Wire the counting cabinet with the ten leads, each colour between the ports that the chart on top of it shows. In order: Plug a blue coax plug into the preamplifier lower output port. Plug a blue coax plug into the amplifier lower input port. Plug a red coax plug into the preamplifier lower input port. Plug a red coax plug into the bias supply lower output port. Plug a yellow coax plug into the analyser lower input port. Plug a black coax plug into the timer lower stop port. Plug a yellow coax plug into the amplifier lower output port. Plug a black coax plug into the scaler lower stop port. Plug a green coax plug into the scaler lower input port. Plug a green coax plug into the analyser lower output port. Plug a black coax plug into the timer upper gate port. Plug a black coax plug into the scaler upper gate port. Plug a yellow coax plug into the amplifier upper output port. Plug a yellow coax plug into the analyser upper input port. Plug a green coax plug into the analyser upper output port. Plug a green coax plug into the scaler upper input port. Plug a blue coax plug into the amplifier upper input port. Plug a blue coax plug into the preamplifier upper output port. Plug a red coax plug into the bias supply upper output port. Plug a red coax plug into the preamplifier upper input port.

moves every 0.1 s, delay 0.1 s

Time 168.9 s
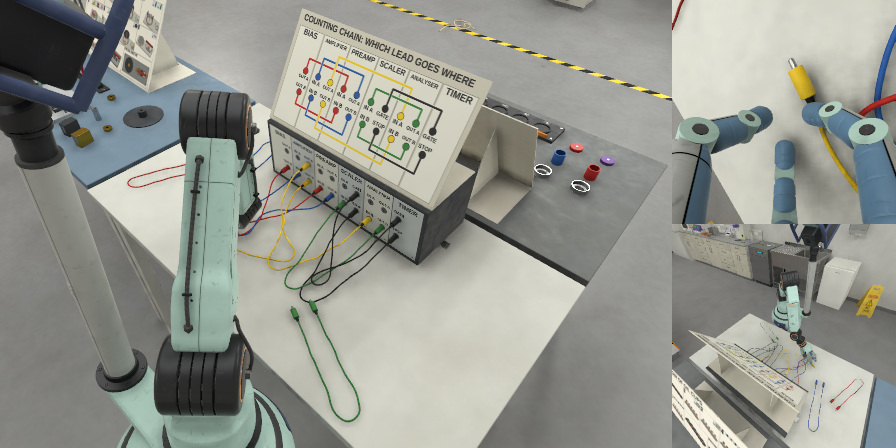C546 R418725466452573548552568449029t500481647i521514649m481512648e456600400

R502509508i503503501
R501509506i503504501
R500508503i505505502
R499506502i505507502m500499499
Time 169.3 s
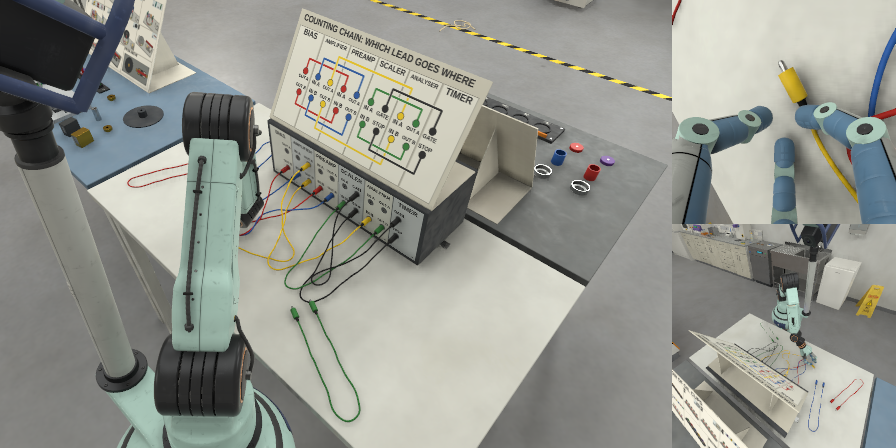C546 R419727468452573549553568449022t500481647i517508646m483509647e457602401

hold
Rm500501500
Ri506509504
Ri492497501m509496500
Ri483492493m517491493
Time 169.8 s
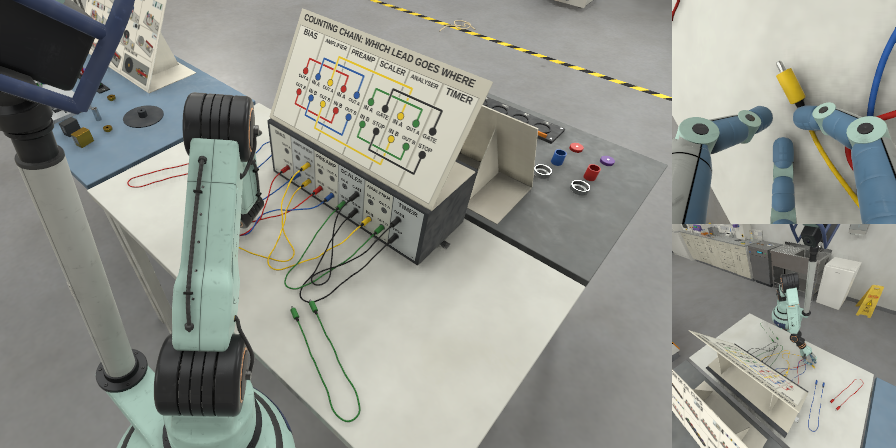C546 R419727468452573549553568449021t500481647i516508645m484509646e457602401

Ri484493493m515492493
Ri488496493m511494493
Ri493498496
hold
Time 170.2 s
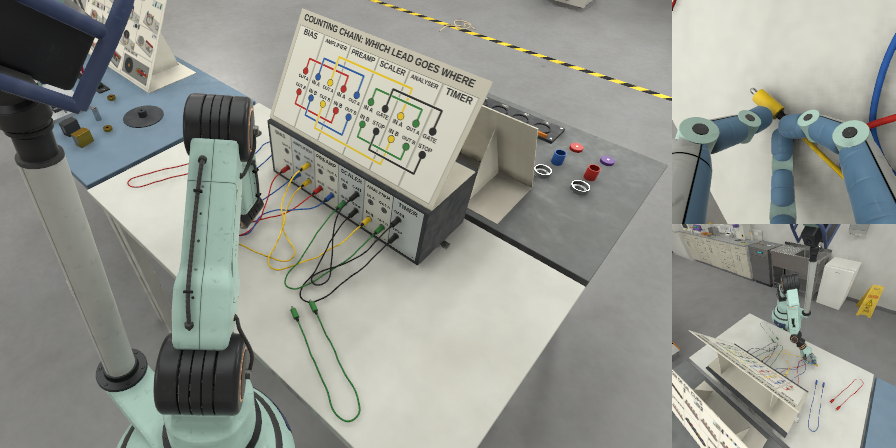C546 R418728469452573548552568449005t500481647i506500641m494502643e456603402

hold
hold
hold
hold
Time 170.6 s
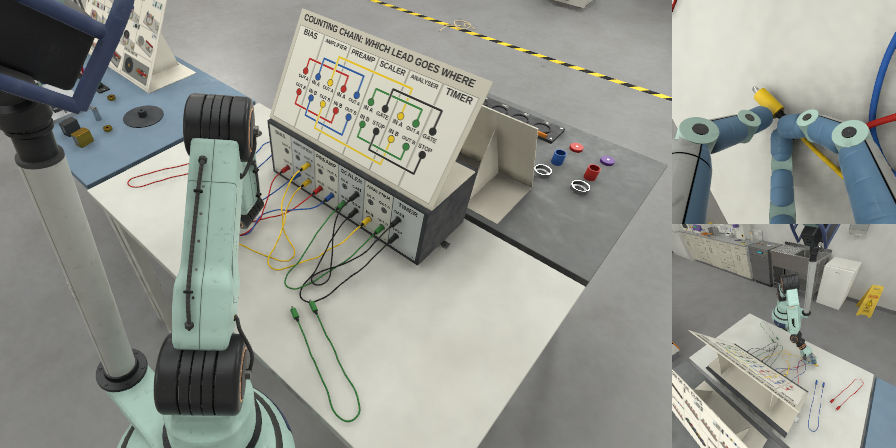C546 R418728469451573548552568449005t500481647i506500641m494501643e457603402

Ri485495488m515494489
Rm516493488
Ri485495488m515494488
Ri484496487m516495488
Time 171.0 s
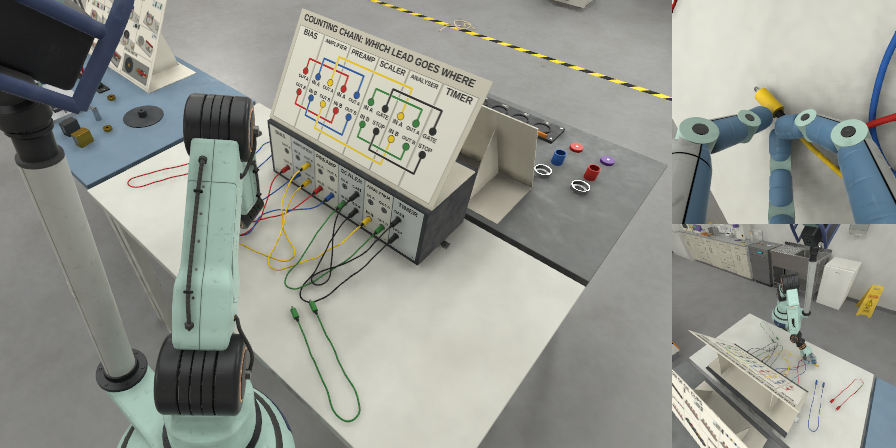C546 R418728469451573548552568449005t500481647i505497639m495498641e457603402

Rm516496488
Ri484498487m516497488
Rm516497488
Ri483499487m516498488
Ri483499487m516498488
Ri483499487m516498487
Rm517498487
Rm517498487
Rt500496500i504507505m497506504
Ri517514511m485515510
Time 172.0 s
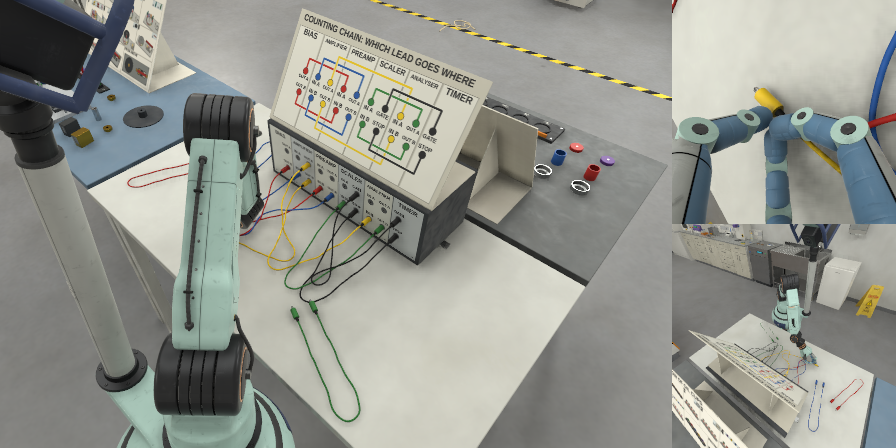C546 R418728469451573548552568449007t500480647i505494636m494496637e457603402

Rt500497500
Ri512512507m489511506
Ri506510504
Ri505510503m496506502
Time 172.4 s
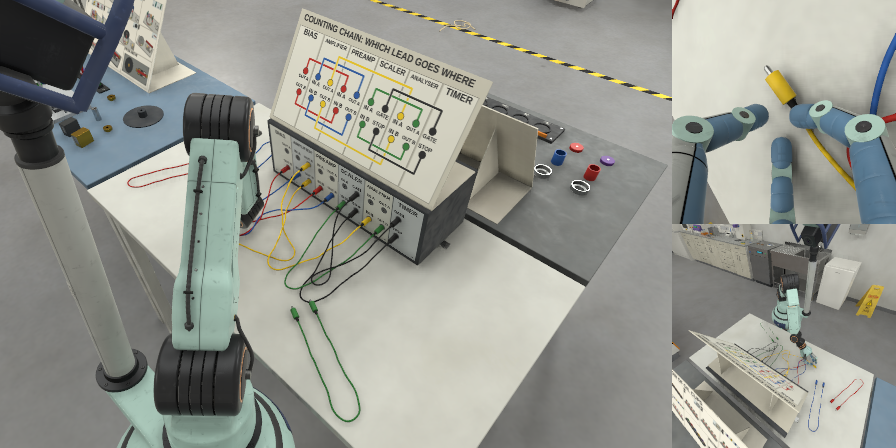C546 R418727469451573548552569449023t500477647i517505644m483508645e457603402

R500502499499500500500i505511504m495506502
R500503499i506512504m495506502
Ri506513504m495506503
Ri507513504m495507503
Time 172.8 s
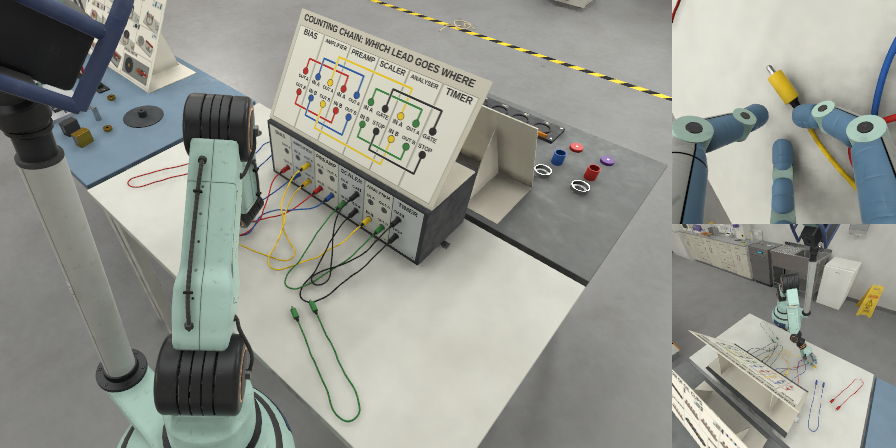C546 R418727469451573548552569449025t500477647i517506645m482509645e457603402

R501503499i507514504m494507503
R503497497i508515504
R505490495i508516504m494507502
R509479491m497504501
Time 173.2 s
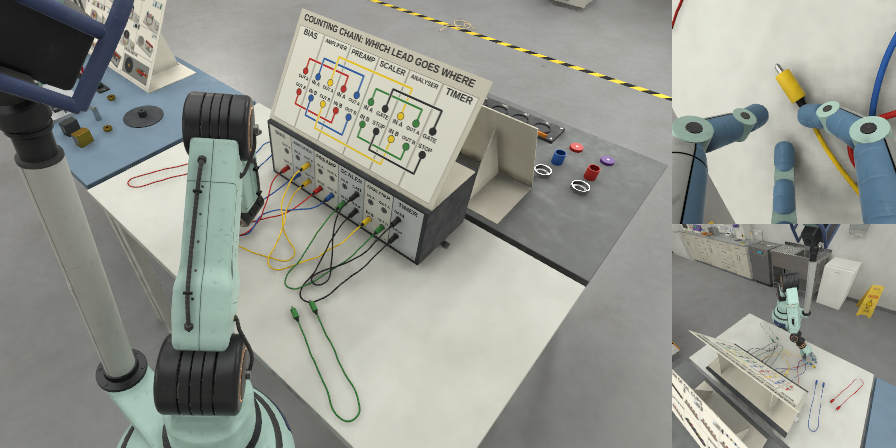C546 R419725468451573548552568449035t500477647i522515648m477515648e457601400

R512470487500501499500i504508501m502498499
R512475484499500498500i498496499m504496499
R511487484498500498500i496491498
R506501490498500499500i495490498
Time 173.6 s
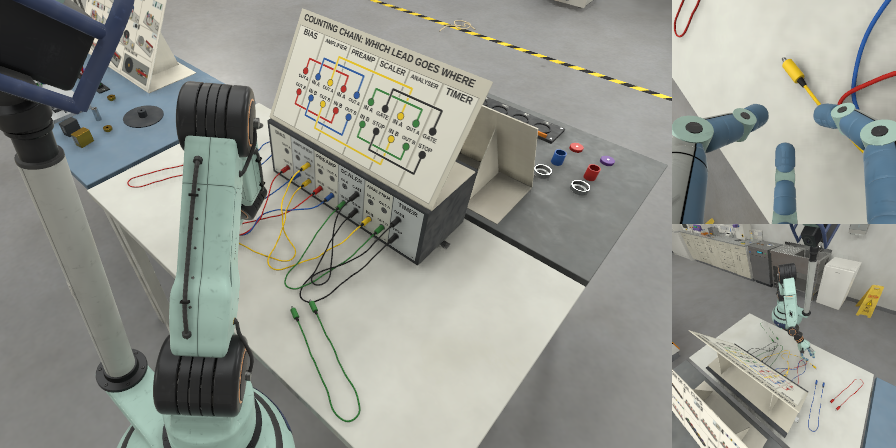C546 R424715461453574548553567448035t500477647i523518648m479513647e460592391

R502508496m501499499
R500507500499499500500
hold
hold
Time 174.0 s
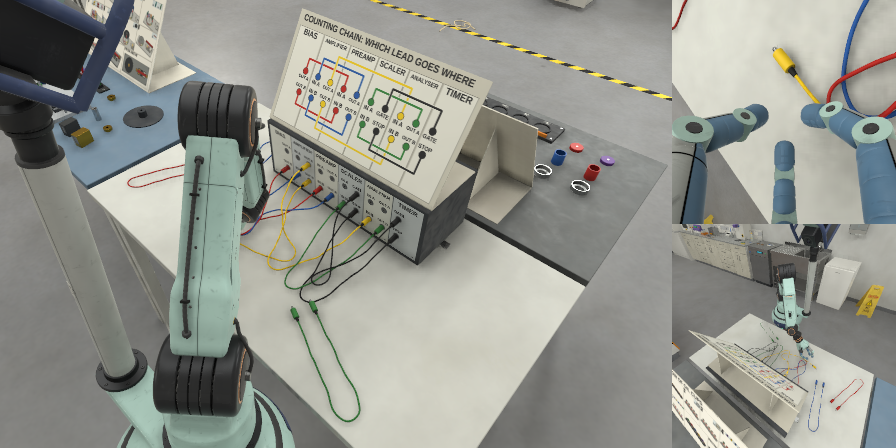C546 R425717460453575546554566447030t500477647i520512647m481512646e460593392

hold
R496505514500504500500t500504499i495497498m503498499
R493509527501508501500t500512495i485491493m513492494
R492512527501509501500t500505498i493496497m506496498
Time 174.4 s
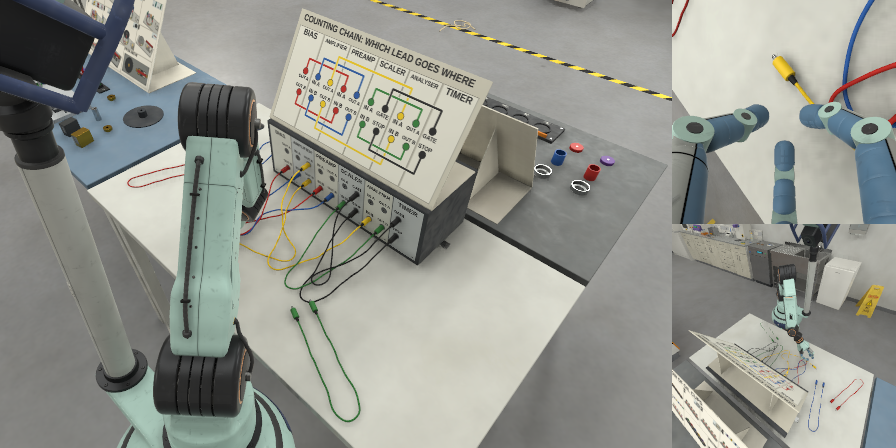C546 R423719466455575549550566445021t500481646i516509645m484510645e458595395

R494511520501508501500t500512495i485491492m515491492
R496511514502507500500t500499501i501500501m499500501
R497511510502507500500t500506498i493496497m507496497
R498510506501505501500t500492504i510506506m491506506
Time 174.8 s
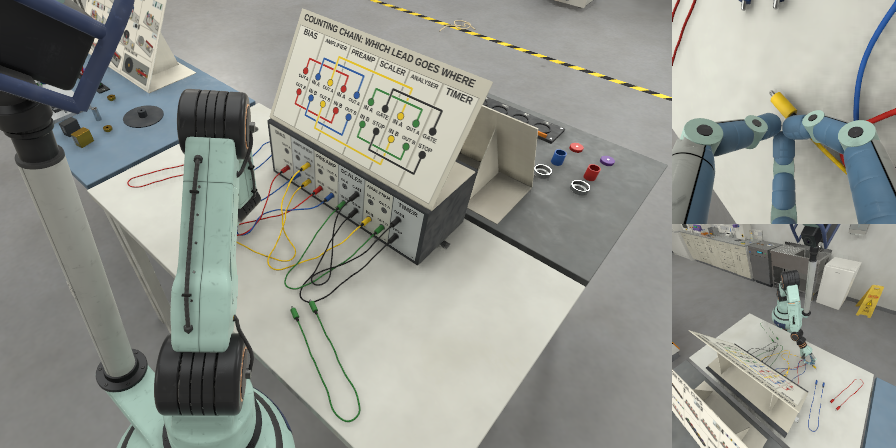C546 R421724473460574555544568441005t500487643i508504642m491505642e455600400

R498510504500503501500
R499507503m491505504
R499505501
hold
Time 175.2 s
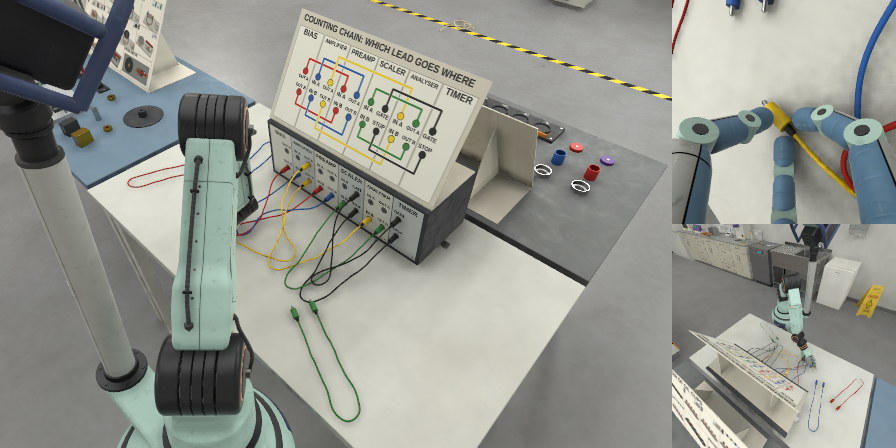C546 R421727474461573556541568440019t500481646i515508646m485508646e454603402

Ri503502501m498502501
Ri503503501m497503501
Ri503504502m497503502
Ri490496500m510495500
Ri483491491m517491492
Rm516492491
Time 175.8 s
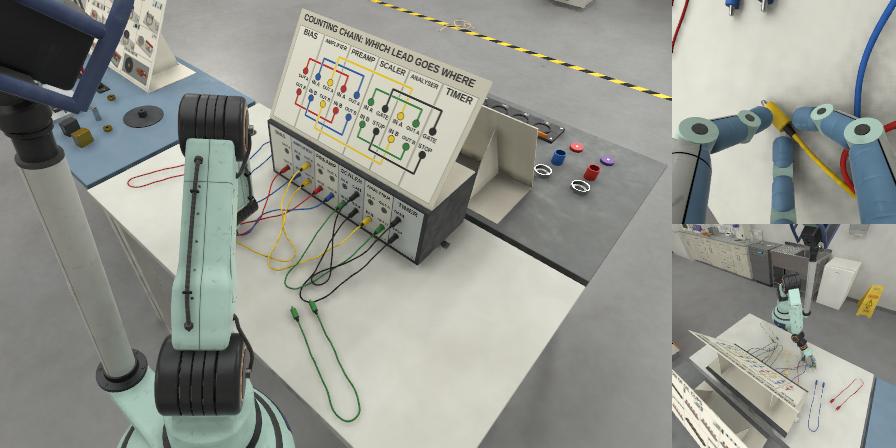C546 R421727474461573556541568440015t500481647i512506646m488506646e454603402

Ri488494492m511495492
Ri490500495m509500495
Ri491501496m509501496
hold
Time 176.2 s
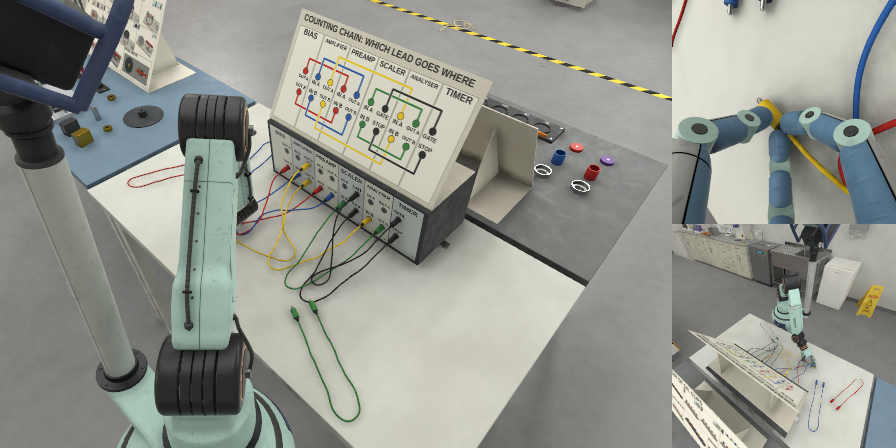C546 R421728474461573556541568440008t500481647i508501643m491501643e454603402

hold
Rm509500496
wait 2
Ri483493488m517493488
Ri483493487m518493487
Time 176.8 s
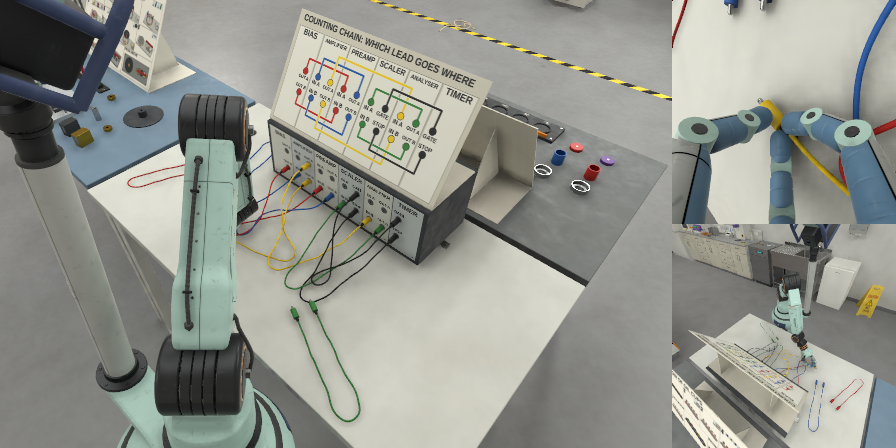C546 R421728474461573556541568440009t500481647i508502643m491502643e454603402

hold
Ri483496489m517496489
hold
Rt500502499
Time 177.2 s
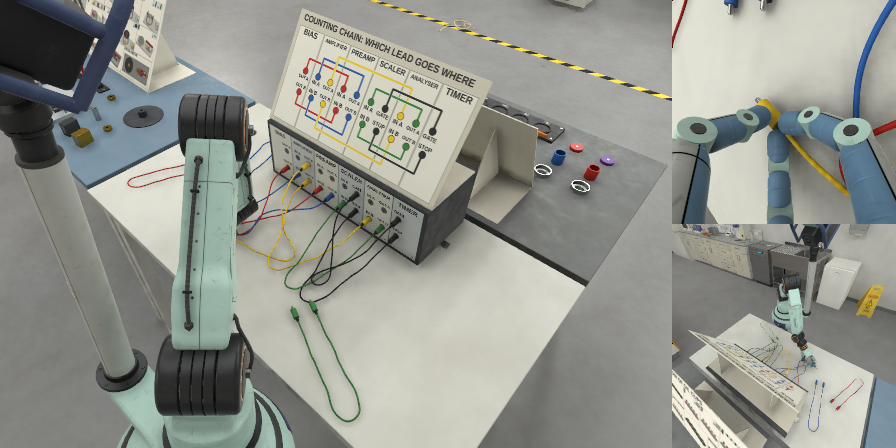C546 R421728474461573556541568440009t500479647i508499642m491499642e454603402

hold
hold
hold
R501490500
R504480500499501500500
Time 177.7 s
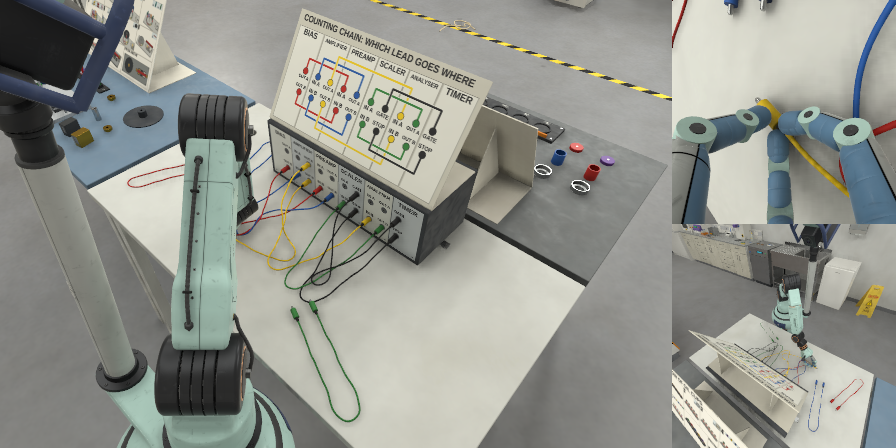C546 R421726474461573556541568440009t500480647i508499642m491499642e455602401

R517471497497506500500
R532467494494512500500
R544471490492517500500
R552477489491521500500
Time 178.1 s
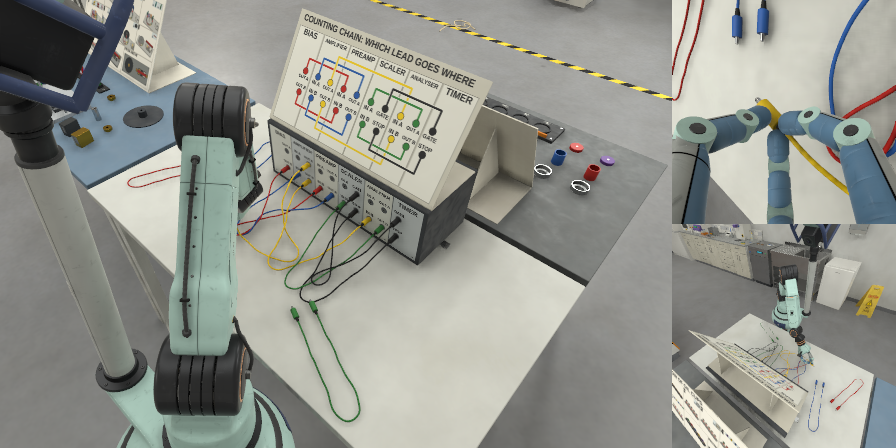C546 R433713472470577556531563429009t500480647i508499642m491499642e459591390

R556481487492523500500
R556483487493524499500
R557484485494524498500
R556485485495524497500
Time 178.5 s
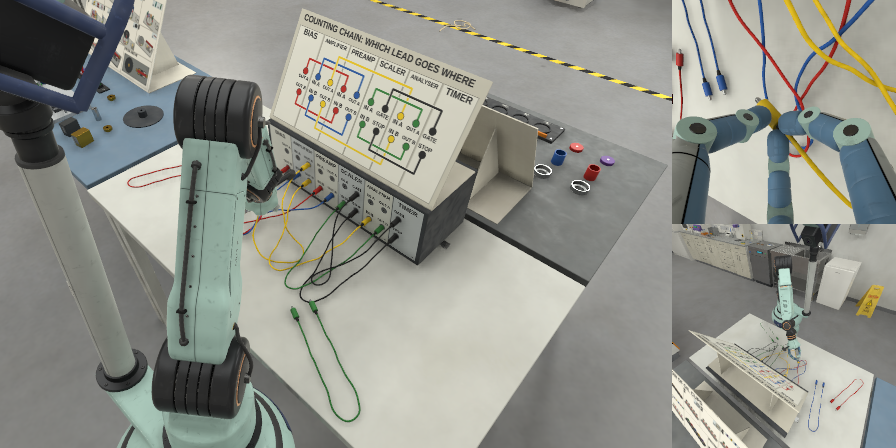C546 R459705466490583555503556417009t500480647i508499642m491499642e464584379

R551488485496523498500
R548490485498522498500
R548490485499522497500
R552490483500524496500
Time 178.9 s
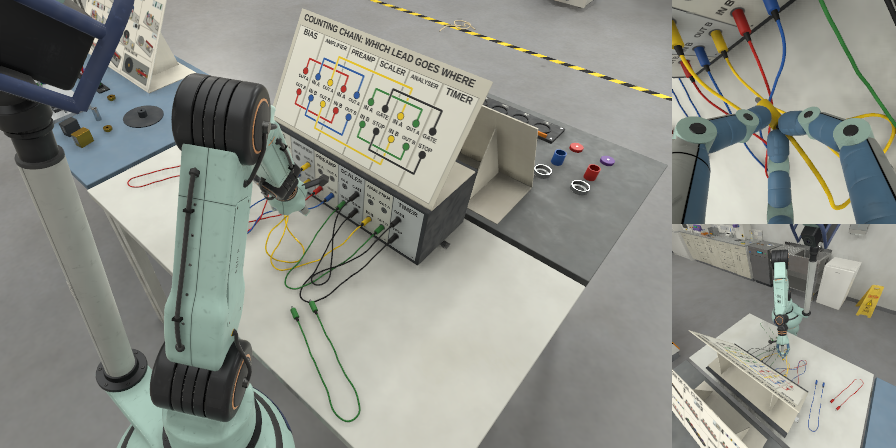C546 R480700459510585552477553418009t500480647i508499642m491499642e467580372

R556490481502526495500
R557492481504527494500
R553495486505524494500
R546501492504519495500
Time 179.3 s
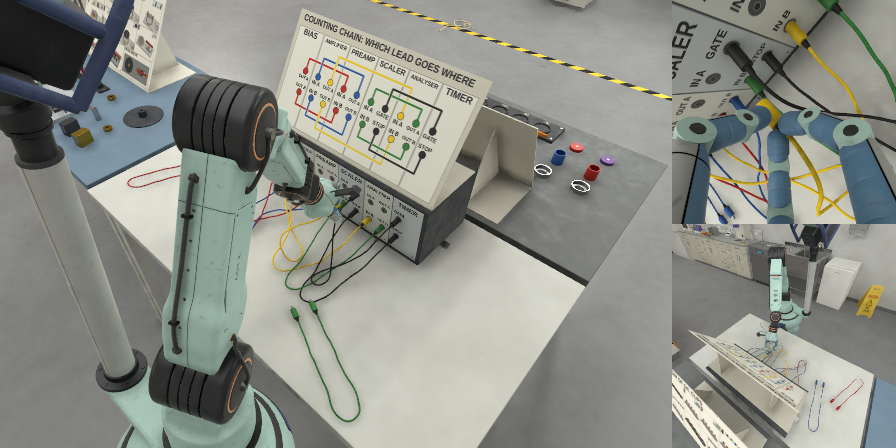C546 R505697452534581548453559435009t500480647i508499642m491499642e470578368

R535505498503513496500
R519506503502506498500
R507505504501502499500
hold
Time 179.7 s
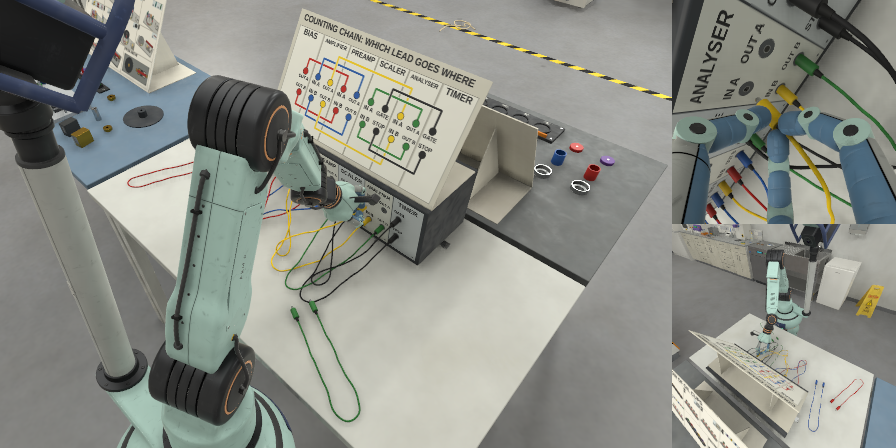C546 R515698452542578546447563443009t500480647i508499642m491499642e473581371

hold
hold
R503503503503500496500
R505505507506500494500
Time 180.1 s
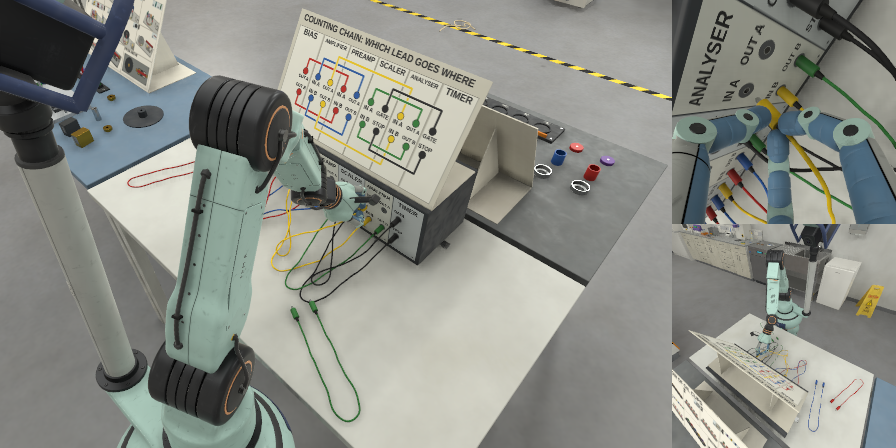C546 R516699452545576548449565444009t500480647i508499642m491499642e473581373

R503504508505500496500
R502502506
R502501505
R503501504
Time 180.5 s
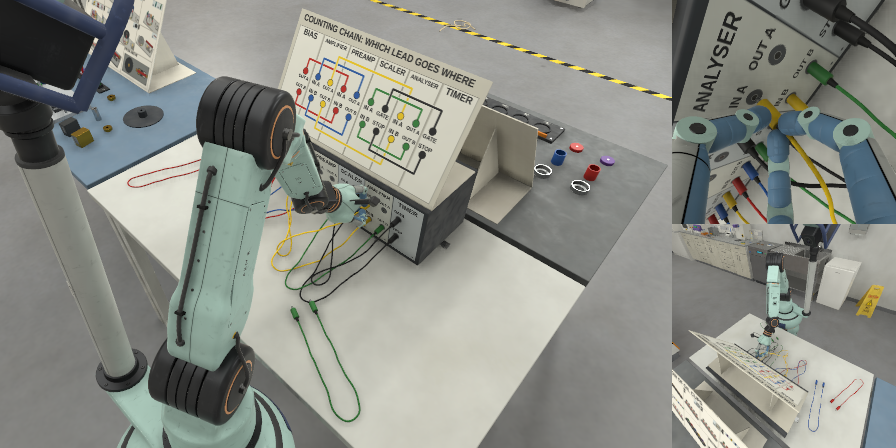C546 R517700455547572551451569447009t500480647i508499642m491499642e474583376

R504500504
R505499505
R506499506
R507499507
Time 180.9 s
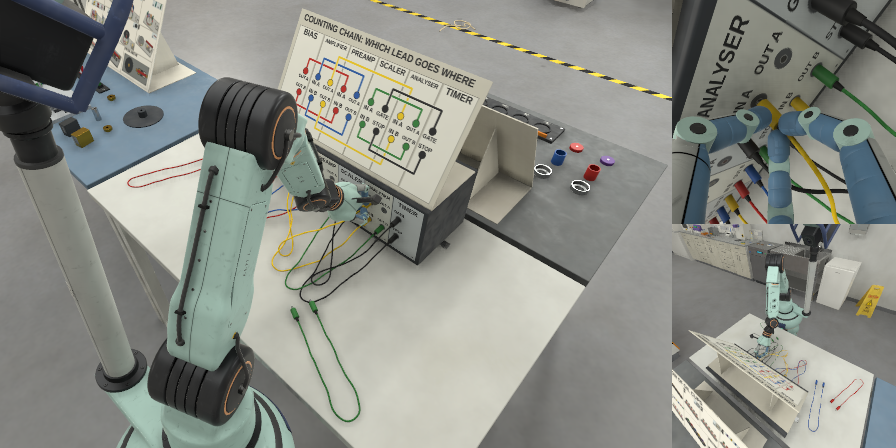C546 R518700457547572551451569447008t500480646i508500642m491501642e474584376

R508499508m517495489
R508500508
hold
hold
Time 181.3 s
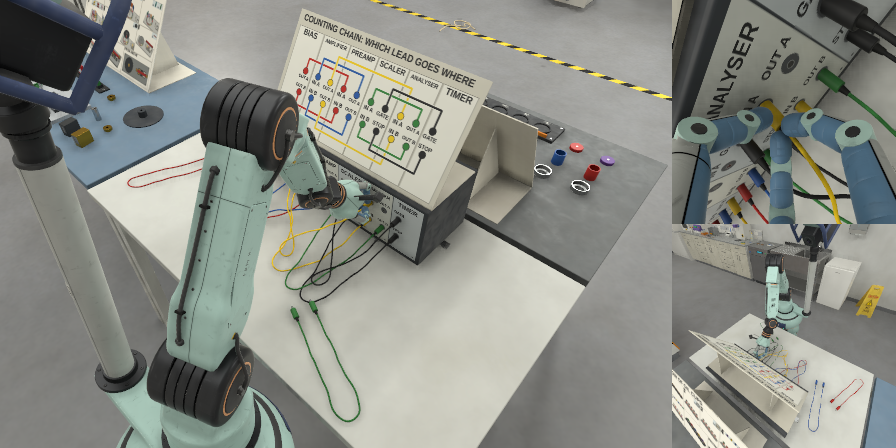C546 R519700458547572551451569446008t500481646i507502642m491502643e475584377

R503500502
R500501499
R498501498
R498501497
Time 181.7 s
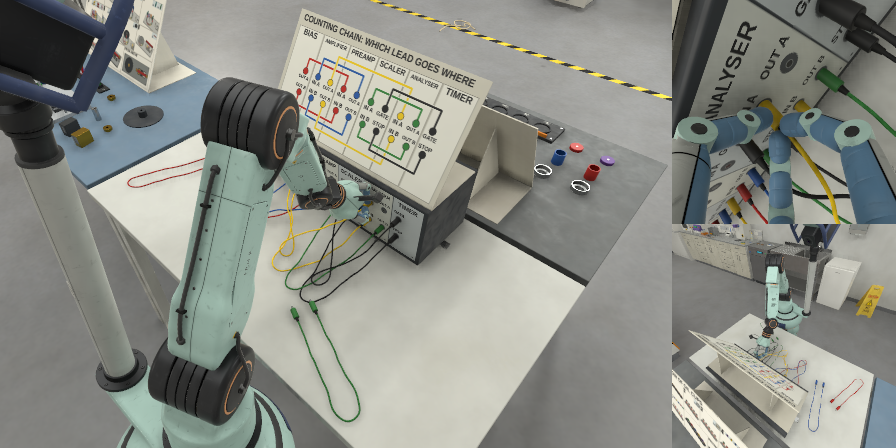C546 R519700457547572551451569447008t500481646i507500642m491500642e474584377

R498500497i484496490m517496489
Ri485498491m517497490
Rm516498491
Rm515499492
Rt500497500i505508502m496507502
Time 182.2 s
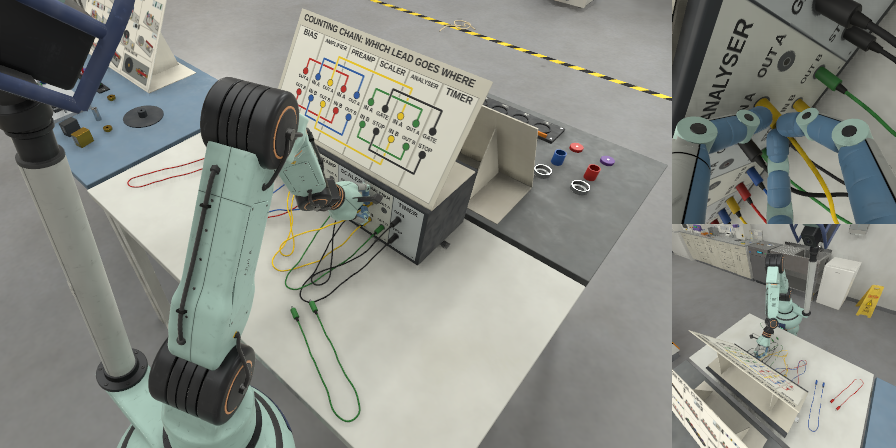C546 R519700457547572551451570447007t500480646i507499641m492499641e474584376

Rt500496500i518515506m483514506
Ri520517507m481516507
Ri515512505m485514505
R500499500i503502501m498504501
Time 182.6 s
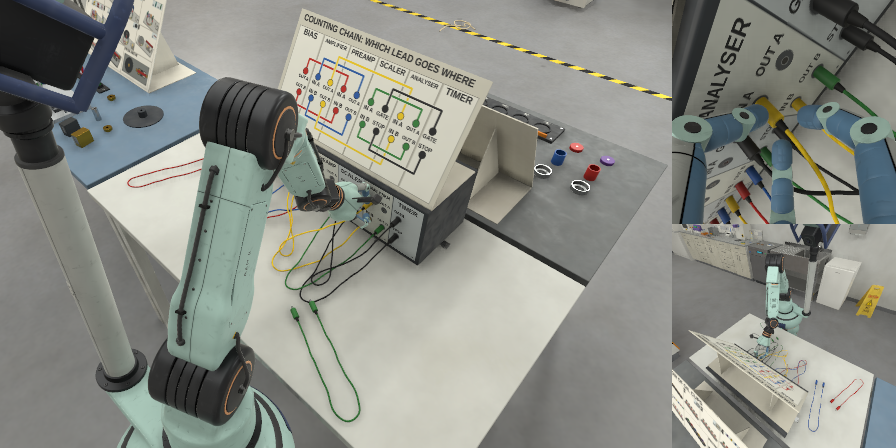C546 R518700457547572551451569447036t500477646i523514647m476513648e474584376

R498493498i497498499m504499499
R495485494t500501500
R489474488501500500500i497498499m503497499
R484468483
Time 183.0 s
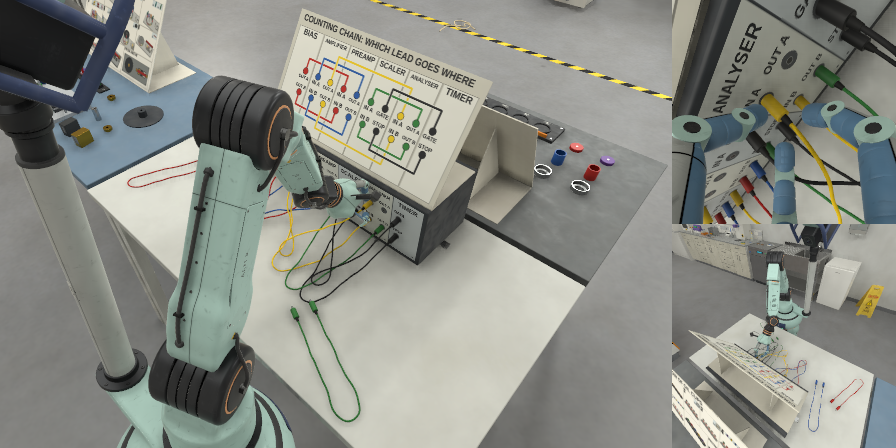C546 R516694454547572551452570447031t500477646i521512647m480512647e471580370

R481473480i499499500
R480482479
R484489483499500500500
R490494489
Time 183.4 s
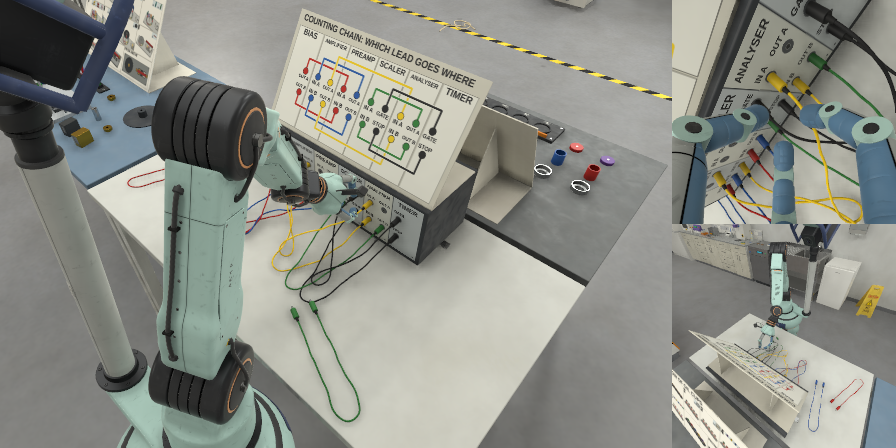C546 R508684446547571552452570447030t500478646i520512646m480511647e466574358

R495497495
hold
R500500500
hold
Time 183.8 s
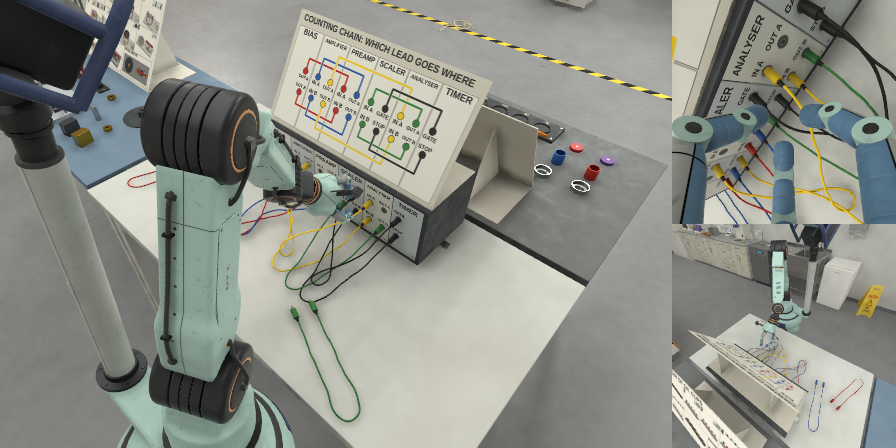C546 R507684444547572551452570447030t500478646i520512647m480511647e465573356

hold
B500501500
B500504500
B500507500
B500510500
B500512500
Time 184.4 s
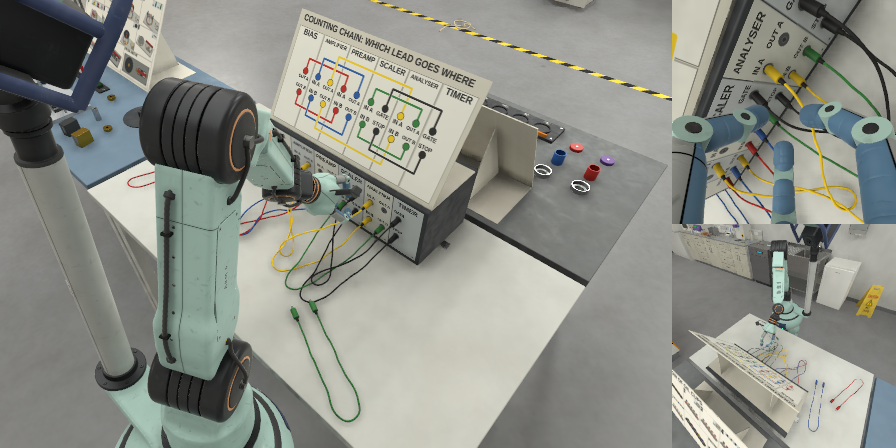C546 R505684445547572551452570447030t500478646i520512647m480511647e463573358

B500515500
B501518500
B501520500
B501522500
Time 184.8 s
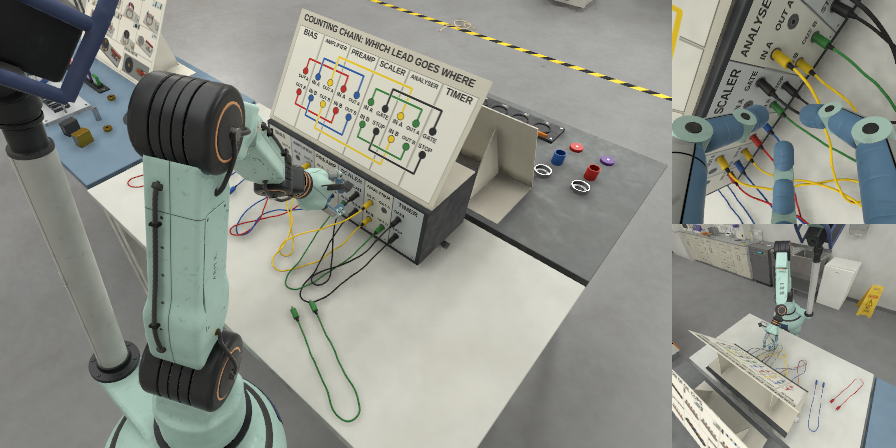C546 R500684450547572551452570447030t500478646i520512647m480511647e458573363

B500524500
B500526500
B501528500
B501531500
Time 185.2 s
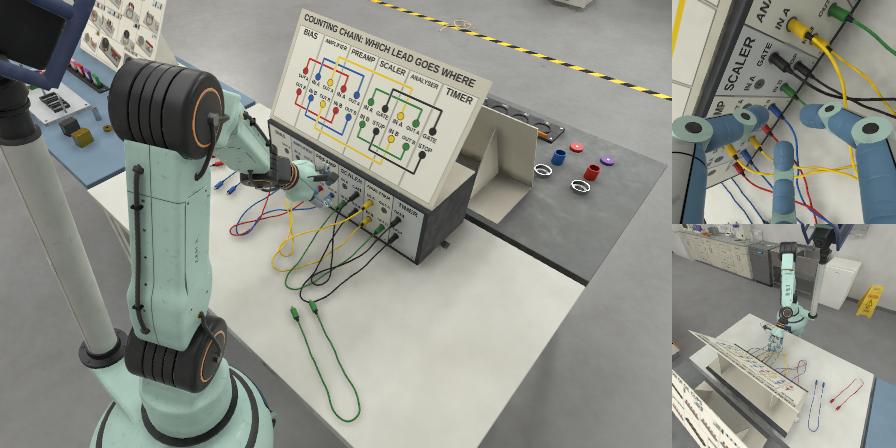C546 R492684457547572551452570447030t500478646i520512647m480511647e450573370

B501533500
B501534500
B501535500
B501537500
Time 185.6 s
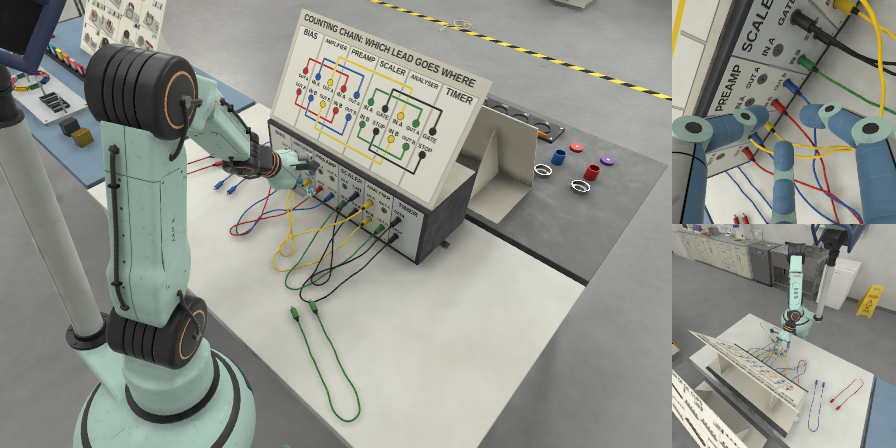C546 R482684467547572551452570447030t500478646i520512647m480511647e439573380

B501538500
B501539500
B501538500
R501500499 B501539500
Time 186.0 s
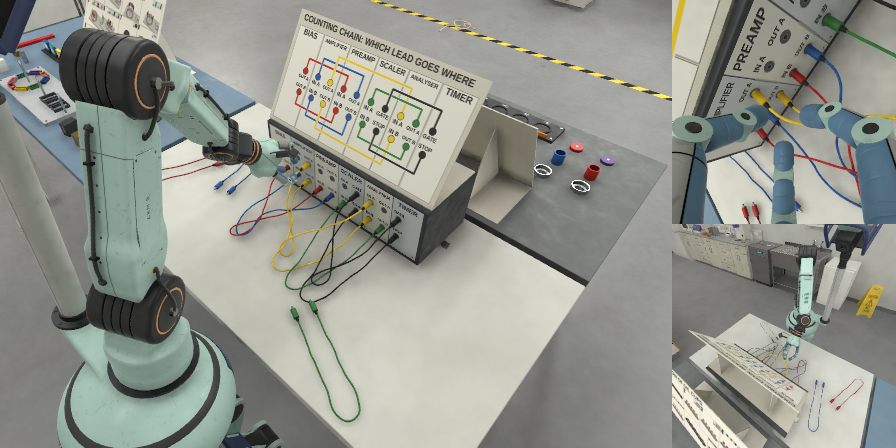C546 R469684479547572551452570447030t500478646i520512647m480511647e427573392

B501539500
B501540499
B501541499
B501540500
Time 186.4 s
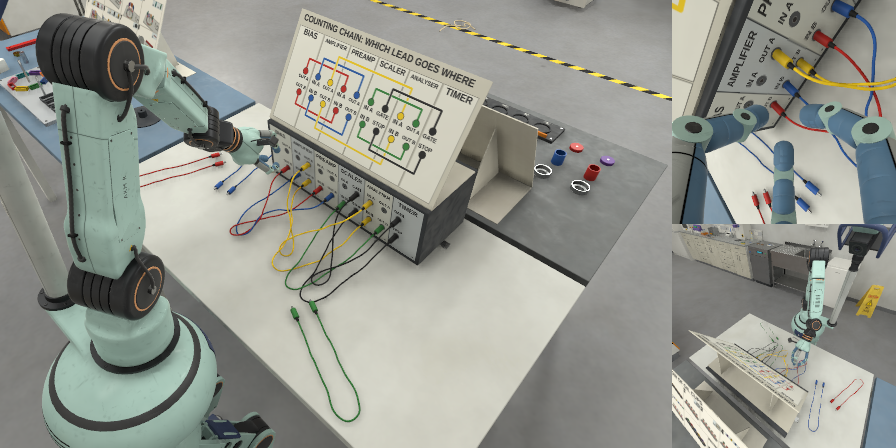C546 R457684490547572551451570447030t500478646i520512647m480511647e414573404

B501539500
B501538500
B501537500
B501536500
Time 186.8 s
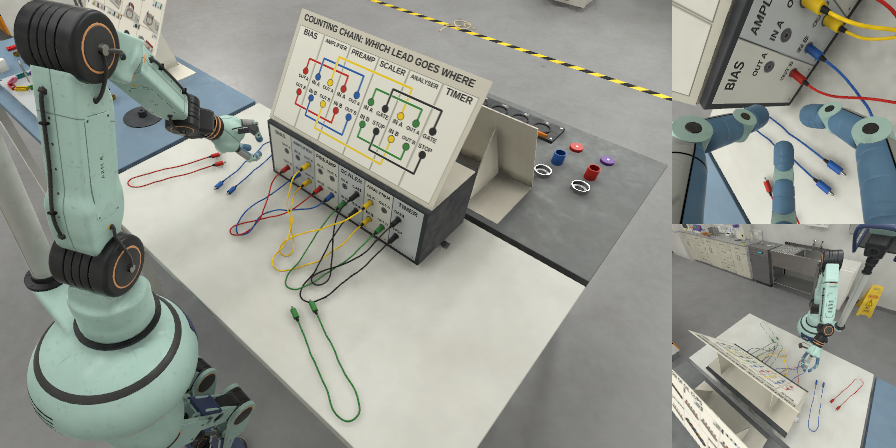C546 R445684502547572551451570447030t500478646i520512647m480511647e402573415

B501535500
B501534500
B501532500
B501530500
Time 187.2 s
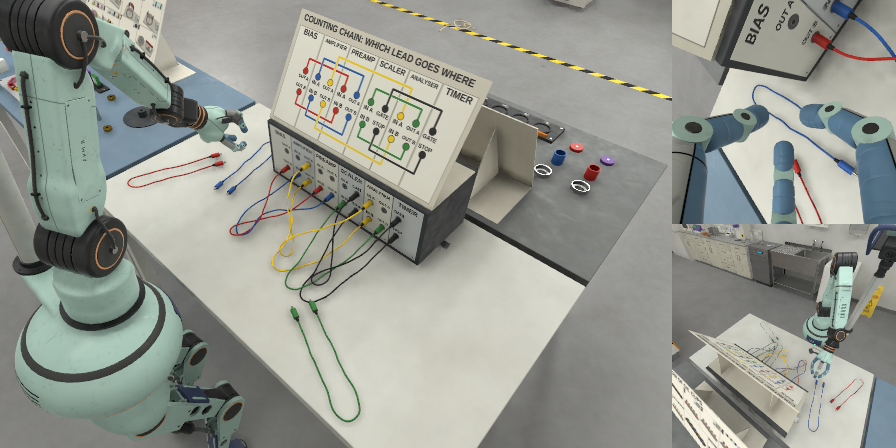C546 R433684513547572551451570447030t500478646i520512647m480511647e391573425

B501528500
B501526500
B501524500
B500522500
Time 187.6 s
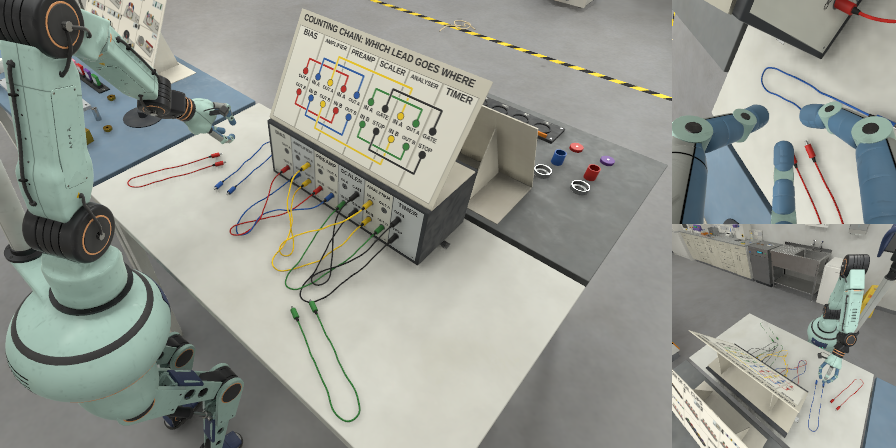C546 R425684521547572551451570447030t500478646i520512647m480511647e383573433

B500520500
B500517500
B501515500
B501512500
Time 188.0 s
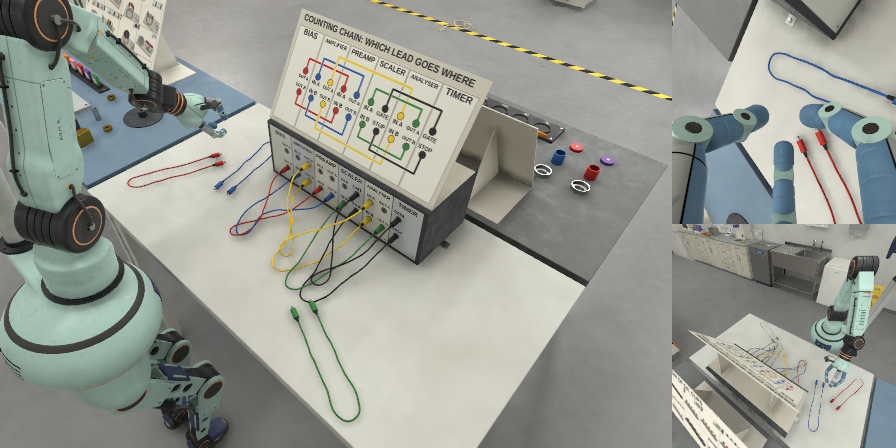C546 R419684526547572551451570447030t500478646i520512647m480511647e377573439

B500509500
B500506500
B500504500
hold
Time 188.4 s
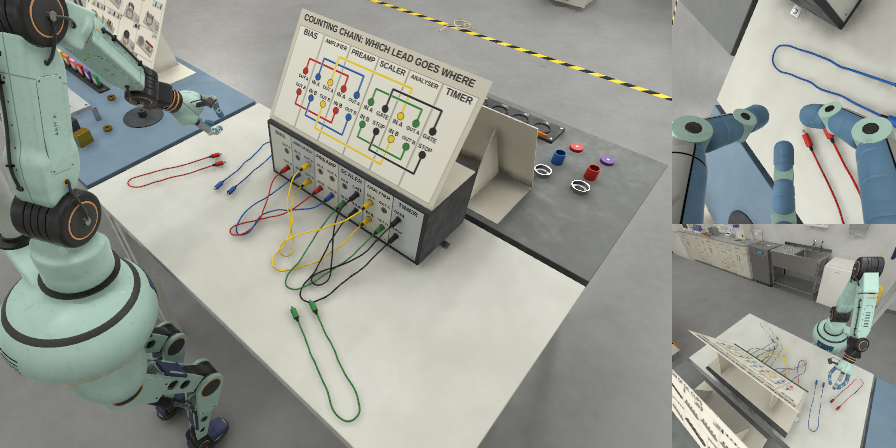C546 R416684529547572551452570447030t500478646i520512647m480511647e375573441

hold
hold
R499492496500499501500
R499485492500498501500
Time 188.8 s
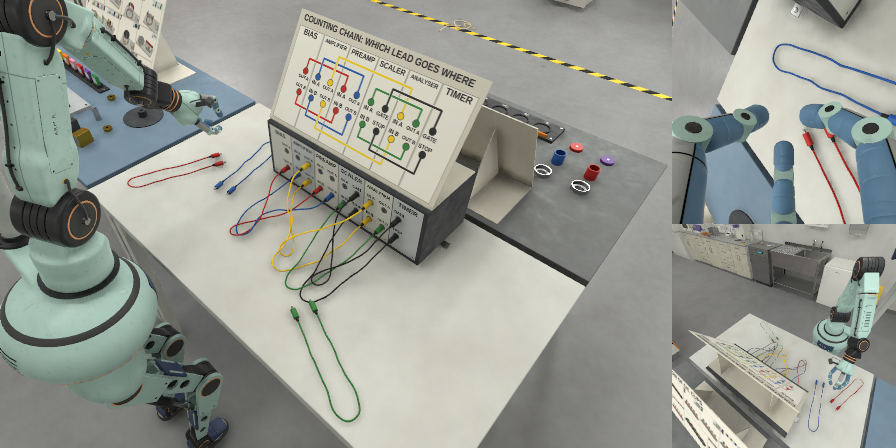C546 R416683529547572551451569447030t500478646i520512647m480511647e374573439

R508486485500495503500
R518492479498491505500
R524500477496491505500
R526506477496492504500
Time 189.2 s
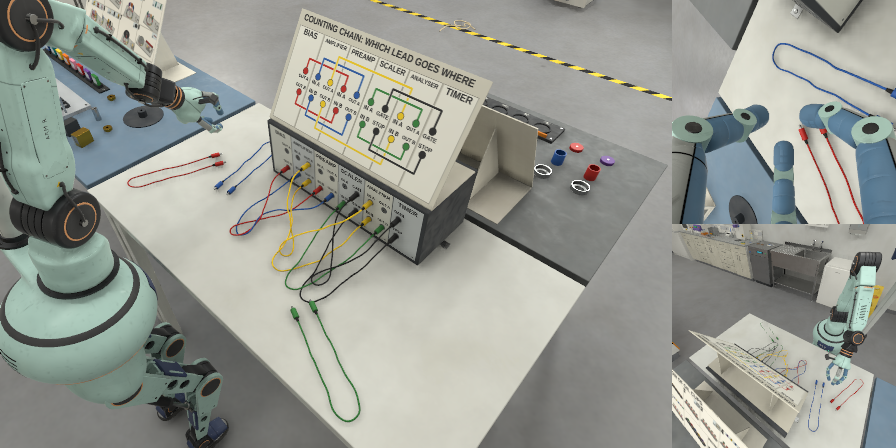C546 R421678522538575554453566441029t500478646i520511646m480511647e373570430

R527510476496491504500
R528511474496491504500
R529512471496491504500
R532513467497490504500
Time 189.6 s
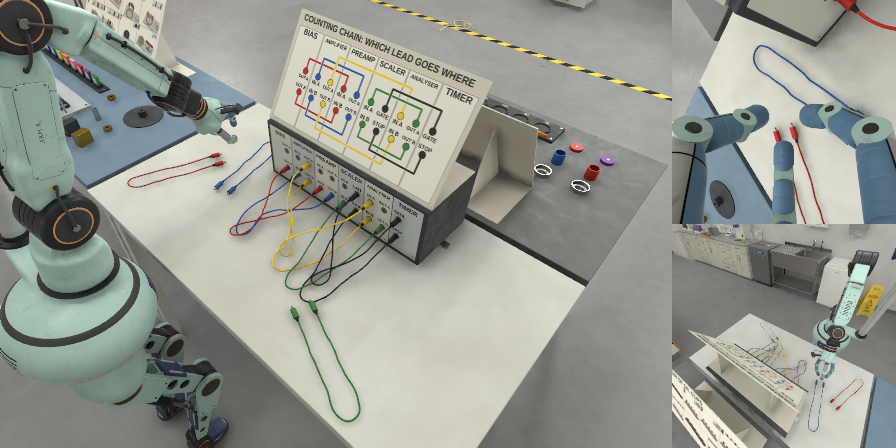C546 R432683511526580554458560432029t500478646i520511646m480511647e377571431

R534514463497489504500
R536515458498488504500
R538516453499488504500
R538516451500488504500
